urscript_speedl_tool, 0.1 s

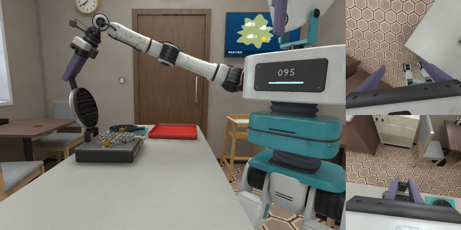R -428 -28 796, -56 83 1, 1 0 100, 32. L 223 -98 283, 0 100 0, -67 0 74, 128. Base. Camera 290, 0 15 99, 100 -1 0

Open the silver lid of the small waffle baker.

speedl(in_tool([-0.005, 0.000, 0.008, 0.00, 0.00, 0.00]), a=5) # right
rq_move(152) # right
speedl(in_tool([0.000, 0.000, 0.000, 0.00, 0.00, 0.00]), a=5) # left
rq_move(0) # left
set_base([0.000, 0.000, 0.00])
